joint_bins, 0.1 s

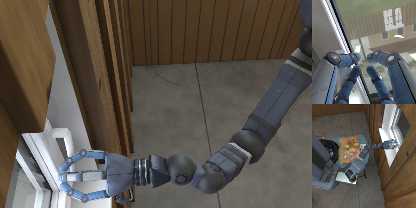R joints -64 54 70 50 -24 -56, 512 521 1333, 94 34 0, -17 47 86, 21, tips 0 -19 147, 18 0 146, 0 18 146, -19 0 147. Torso joints 548. Base. Camera 207 819 2055, 19 -59 -78, -96 -28 -2

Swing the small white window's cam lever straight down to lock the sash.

130 125 133 127 126 112 51 128 128 128 128 128 128 128 128 128 128 128 128 128 128 128 128
